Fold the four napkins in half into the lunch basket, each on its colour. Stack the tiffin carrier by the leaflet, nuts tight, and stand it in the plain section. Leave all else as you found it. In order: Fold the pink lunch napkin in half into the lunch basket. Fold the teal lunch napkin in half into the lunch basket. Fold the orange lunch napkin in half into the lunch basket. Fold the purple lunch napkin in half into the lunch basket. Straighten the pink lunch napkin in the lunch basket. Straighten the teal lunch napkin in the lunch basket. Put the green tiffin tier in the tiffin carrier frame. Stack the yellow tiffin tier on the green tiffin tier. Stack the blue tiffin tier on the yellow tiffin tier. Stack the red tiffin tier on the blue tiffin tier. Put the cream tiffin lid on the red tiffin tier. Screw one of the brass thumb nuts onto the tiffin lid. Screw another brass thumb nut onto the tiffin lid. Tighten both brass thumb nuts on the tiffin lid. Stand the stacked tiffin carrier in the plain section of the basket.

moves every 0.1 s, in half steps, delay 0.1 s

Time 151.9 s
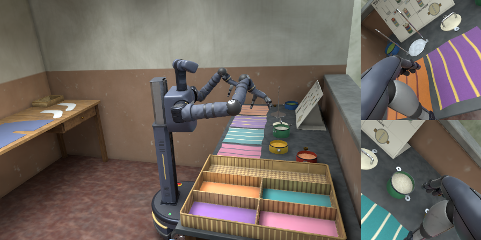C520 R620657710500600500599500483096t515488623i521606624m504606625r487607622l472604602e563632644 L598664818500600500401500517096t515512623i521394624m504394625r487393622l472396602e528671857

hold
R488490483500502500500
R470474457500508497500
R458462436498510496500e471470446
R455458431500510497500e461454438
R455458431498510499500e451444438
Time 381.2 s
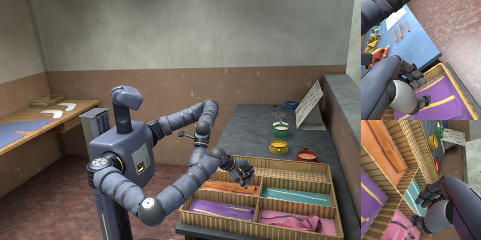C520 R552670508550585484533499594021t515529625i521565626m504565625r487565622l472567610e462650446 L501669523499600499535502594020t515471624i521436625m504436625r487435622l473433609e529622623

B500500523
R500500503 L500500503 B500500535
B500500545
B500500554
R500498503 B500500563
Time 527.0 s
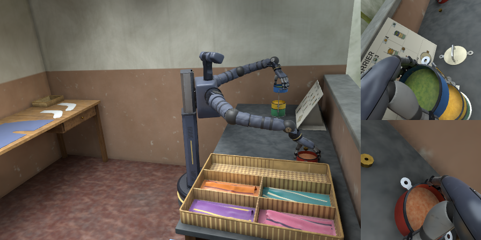C520 R661705617500600499599500486096t515491623i521609621m503610624r487608621l471606601e563647647 L684653812496600495468503595096t515508623i521392622m504391625r487394622l472397603e618629880

L488498503t495479502i499506501m501517502r502513503
L488498503
hold
hold
hold
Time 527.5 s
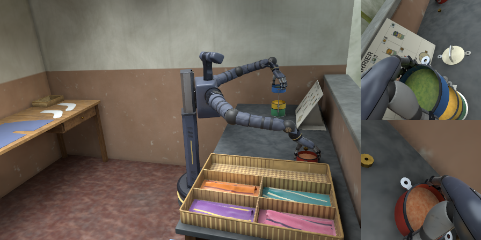C520 R661705617500600499599500486096t515491623i521609621m503610624r487608621l471606601e563647647 L681653813496600495467503594096t515508623i521393622m504392625r487394622l472397603e617629883

L501500498
L503500500
L503500500503500500500
L503500500
L501500498501500498500
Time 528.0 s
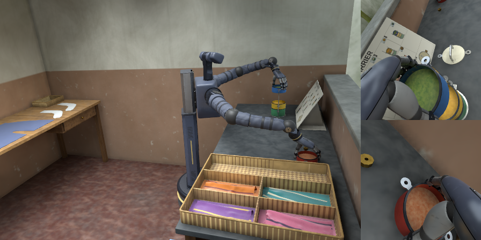C520 R661705617500600499599500486096t515491623i521609621m503610624r487608621l471606601e563647647 L681653813496600496467502594096t515509623i521393622m504392625r487394622l472397603e617629882

hold
hold
hold
L498500499
L501504498
L501506498
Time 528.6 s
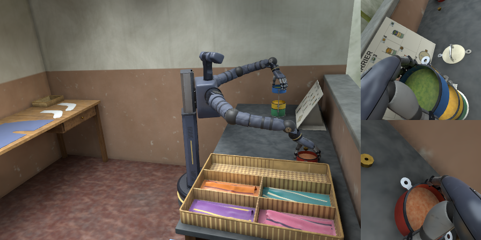C520 R661705617500600499599500486096t516491623i521609621m503610624r487608621l471606601e563647647 L681654813497600496467502594096t515509623i521393622m504392625r487394622l472397603e617629882

L500504500
Rt496521502m503483502 L500504500
L500506500
L498504499
L498502499
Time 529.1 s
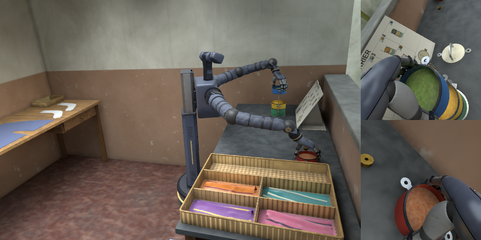C520 R661705617500600499599500485096t515491623i521609621m503610624r487608621l471606601e563647647 L682656813497600496467502595096t515509623i521393622m504392625r487394622l472397603e617631882

L498502499t495479502i499504501m501517502r502514503
L501504498
hold
hold
hold
L500512500
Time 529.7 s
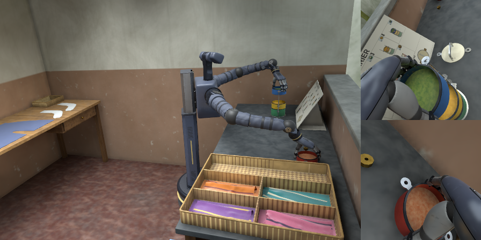C520 R661705617500600499599500485096t515491623i521609621m503610624r487608621l471606601e563647647 L682657813497600496467502595096t515509623i521393622m504392625r487394622l472397603e617631883

L500526500501500498500
L501532498e498508506
L501528498e495508506
L500528497e495512506
L500530497e499514504
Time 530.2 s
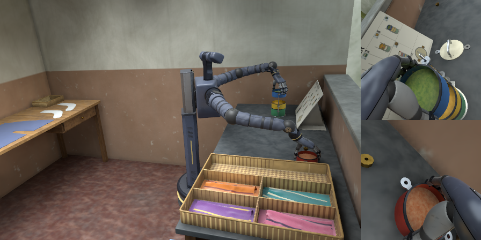C520 R661705617500600499599500485096t515491623i521609621m503610624r487608621l471606601e563647647 L682663813497600497468502595096t515509623i521393622m504392625r487394623l472397603e617633884

L501530498500500497500e497512508
L500528500
L500522500
L500512497
L498508499
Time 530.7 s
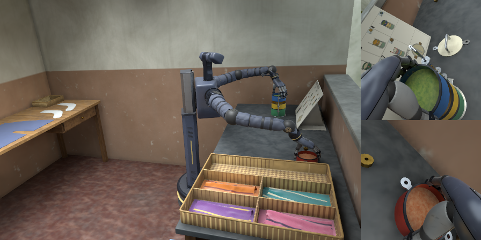C520 R661705617500600499599500485096t515491623i521609621m503610624r487608621l471606601e563648647 L682671813499600496468503595096t515509623i521393622m504392625r487394623l472397603e616637885

L500508500
L500508500
L501508498
L501508498
L500506500
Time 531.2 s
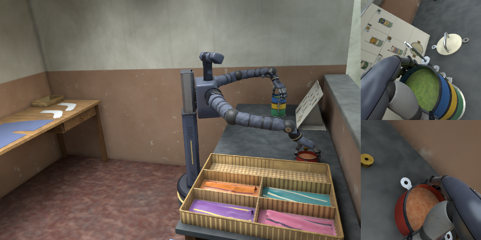C520 R661705617500600499599500485096t515491623i521609621m503610624r487608621l471606601e563648647 L682674812498600497468503595096t515509623i521393622m504392625r487394623l472397603e616638886

L500504500t496479502i499503501
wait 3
Lt498490502i500502501m500509502r501507502
Lt500501500i500501500m500501500r500501500
L500500497t500501500i500499499m500499499r500499499l500499499
Lt500502500i500497498m500497498r500497498l500497498
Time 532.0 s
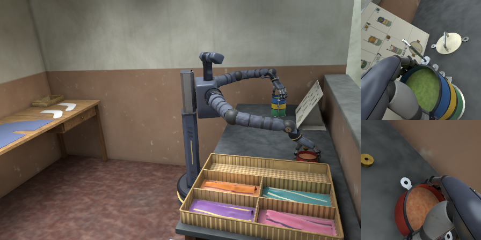C520 R661705617500600499599500485096t515491623i521609621m503610624r487608621l471606601e563648647 L682675813499600496468503595096t515512623i521393622m504391625r487394622l472397603e616639886

Lt500501500i500495497m500496498r500496498l500496497
L500500500t500505498i500489494m500493495r500492495l500491494
Lt500514492i500485490m500491493r500489493l499487490
Rt495522502i498484504m504483502r502488503 Lt500514491i500488493
Lt499508494i500495497m500496497
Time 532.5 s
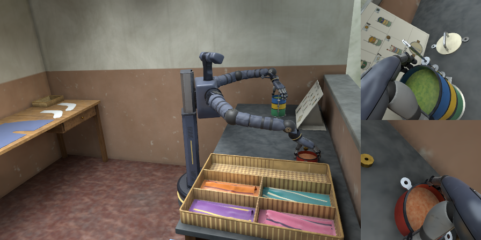C520 R661705617500600499599500485096t515491623i521609621m503610624r487608621l471606601e563648647 L682675812499600496468503595096t515522619i521379613m504382619r487383616l472388597e616639886

Lt500501498i500502502
Lt500498501i500505504
Li500505504
hold
Li500501501
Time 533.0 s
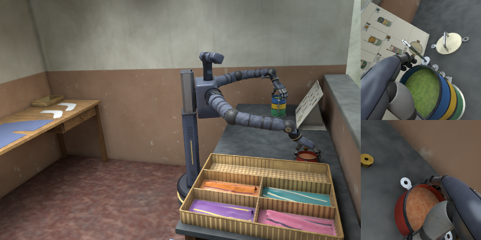C520 R661705617500600499599500485096t515491623i522608621m504610624r487608621l471606601e563648647 L682675812499600497468503595096t515525615i521381615m504380617r487380614l472386595e616639886

hold
hold
Rm499483502r503487503
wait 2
R498492499 L500486500
R500478500 L500468500
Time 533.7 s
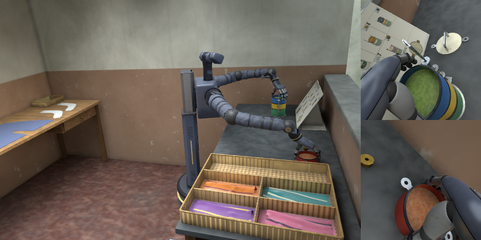C520 R661705617500600500599500486096t515491623i521608621m506610624r487608621l471606601e563648647 L682675812499600497468503595096t515525616i521381616m504380617r487380614l472386595e616639886

R501460498t497521502 L500450500
R501448498t497521502m499484502r502486503 L497440500
R500444500 L497436500
R499444504 L499436502e502464491
R497450520 L499436502
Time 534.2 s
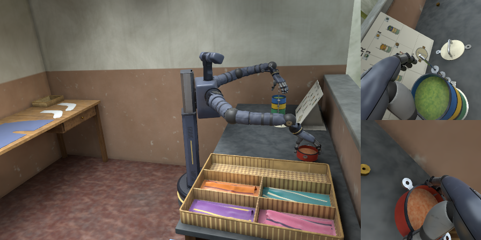C520 R660695616500600500599500485096t515491623i520607622m505609625r487607621l471606601e563646647 L682661812499600497468503595096t515525616i521381616m504380617r487380614l472386595e616634884

R497456538 L499434502
R495460546 L499434502
R497460548 L501438506500498500500
R497470550 L507460528502488501500
R496478555i500486504r503486503 L513482550503476500500
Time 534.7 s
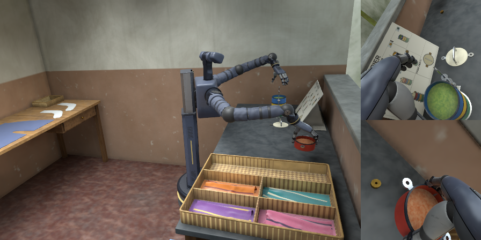C520 R660684627500600500599500485096t516491623i520607622m505609625r487607621l471606601e559643646 L682644813499600497466503594096t515525616i521381616m504380617r487380614l472386595e617625881

R495480559 L516496562503470500500e477490530
R496478562 L516498562503470500500e477488530
R494480558 L519498562503470500500e480492527
R495482556 L518498559503472500500e482496524
R495482556 L517498560503472500500e482498521
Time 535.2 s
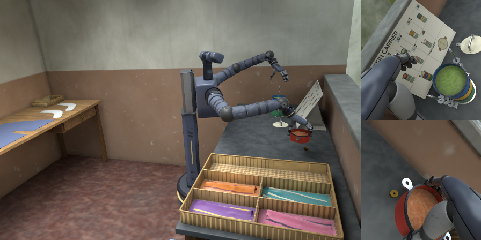C520 R659679642500600500599500485096t516491623i521607622m505609625r487607621l471606601e556642646 L687643829499600499442500582096t515525616i521381616m504380617r487380614l472386595e612622888

R497480560 L517498560501470498500e482496521
R497478573 L509510557500472500500
R499476584 L502520554500474500500
R499474587 L499528554502474501500
R498472586t496521502i500485504m499484502r503487503 L497528553501474498500
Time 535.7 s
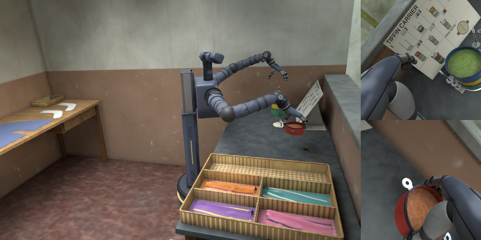C520 R658674661500600500599500485096t516491623i521607622m505609625r487607621l471606601e557642646 L689645845499600499423500564096t515525616i521381616m504380617r487380614l472386595e607623894

R498474586 L499526552501476498500
R496474585e532494507 L497524553500476500500
R497476588e537490508 L497526553500474500500e487502518
R498476586 L496530552500474500500e475508524
R501474586 L497544540500478500500
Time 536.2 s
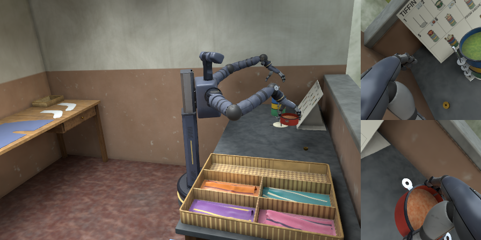C520 R657668684500600500599500485096t516491623i521607622m504609626r487607622l471606601e565641648 L689653859499600500410499544096t515525616i521381616m504380617r487380614l472386595e600626902

R503474585 L499560524500482500500
R505476584 L500572517500482500500
R504478578 L501566516500482500500
R503484550 L500542510
R500492517
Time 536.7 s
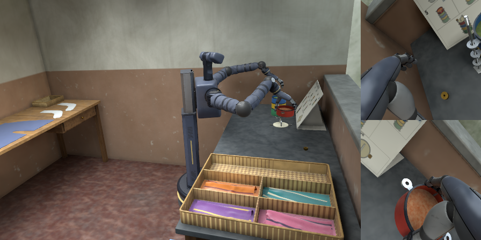C520 R658662706500600500599500485096t516491623i521607622m504609626r487607622l471606601e580639653 L689669865499600500404499528096t515525616i521381616m504380617r487380614l472386595e595632907

hold
hold
hold
L500500500500498500500
R500498503
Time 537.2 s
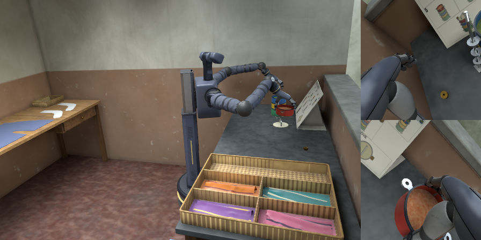C520 R658662707500600500599500485096t515491623i521607622m504609626r487607622l471606601e581638654 L689669865499600500404499527096t515525616i521381616m504380617r487380614l472386595e595632907

hold
hold
hold
R509486534498496499500
R519474567498494499500
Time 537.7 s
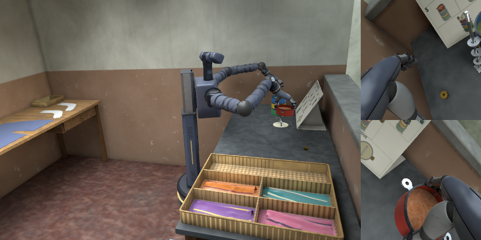C520 R659662707500600500599500485096t515491623i521607622m504609626r487607622l471606601e582639654 L689669865499600500404499527096t515525616i521381616m504380617r487380614l472386595e595632907

R522466584500492497500
R520468583500492497500
R517468580500492497500
R517470578500492497500
R518468579498492499500
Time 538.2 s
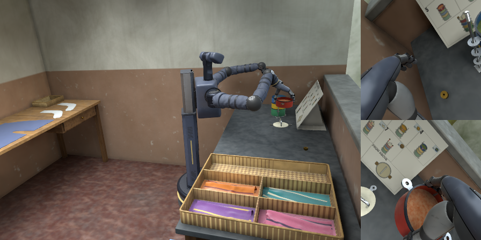C520 R664654729502600499600498493096t515491623i521607622m504609626r487607622l471606601e598635664 L689669865499600500404499527096t515525616i521381616m504380617r487380614l472386595e595632907

R518468579498492499500
R518474576500492497500
R518478569500492497500
R518480566500492497500
R515480566500492497500e530478550
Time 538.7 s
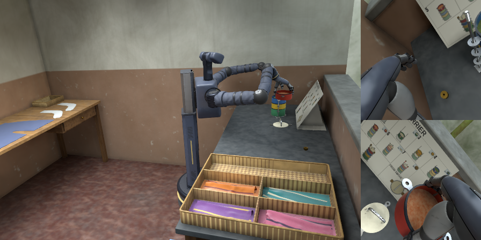C520 R670647749503600499600497500096t515491623i521607623m504609626r487607622l471606601e611630679 L689669865499600500404499527096t515525616i521381616m504380617r487380614l472386595e595632907

R515478566500492497500 L499500502
R518476566500492497500
R518478566500492497500
R517480568500492497500
R517486570
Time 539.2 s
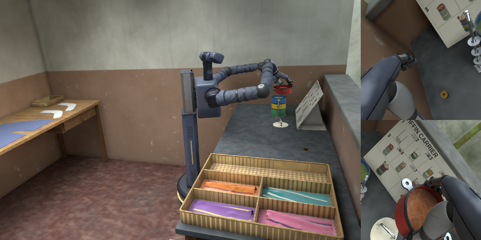C520 R674642767505600499600495508096t515491623i521607623m504609626r487606622l471606601e619625694 L689669865499600500404499527096t515525616i521381616m504380617r487380614l472386595e595632907

R519494572
R520498573e517486568
R520498573e514484568
R519498572e510488570
R517498570e507490570
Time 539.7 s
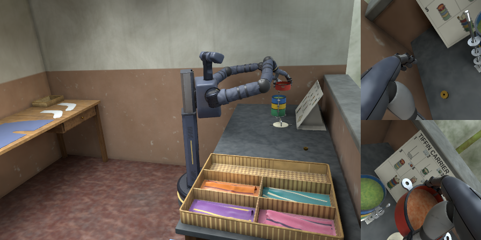C520 R680641786505600498599495509096t515491623i521607623m504609626r487606622l471606601e624622712 L689669865499600500404499527096t515525616i521381616m504380617r487380614l472386595e595632907

R517496570
R517494570
R514498571e496488575
R514498568e488474569
R513502552e486472552
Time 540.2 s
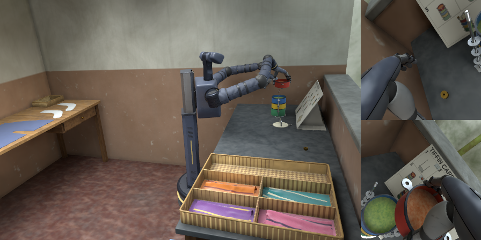C520 R685641806505600498599495509096t515491623i521606623m504609626r487606622l471606601e625619732 L689669865499600500404499527096t515525616i521381616m504380617r487380614l472386595e595632907

R511508536e489482534
R509512524e494496528
R509516522e495504526
R506524515
R502532507
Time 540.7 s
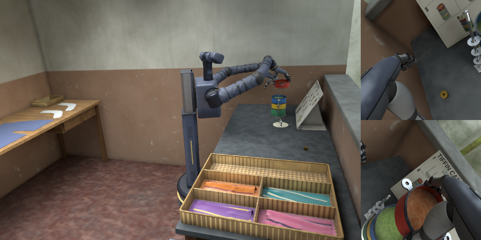C520 R688645815505600499599495509096t515491623i521606623m504609626r487606622l471606601e623616743 L689669865499600500404499527096t515525616i521381616m504380617r487380614l472386595e595632907

R498538499
R498536496
R498520499
hold
hold
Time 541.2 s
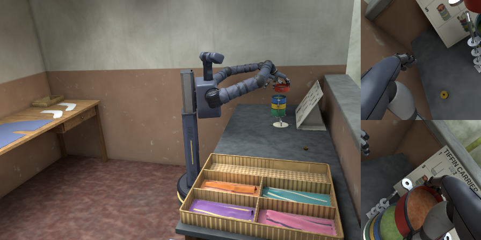C520 R688653815505600499599495509096t515491623i521606623m504609626r487606622l471606601e624620742 L689669865499600500404499527096t515525616i521381616m504380617r487380614l472386595e595633907

hold
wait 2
R498498499
R498496496
hold
hold
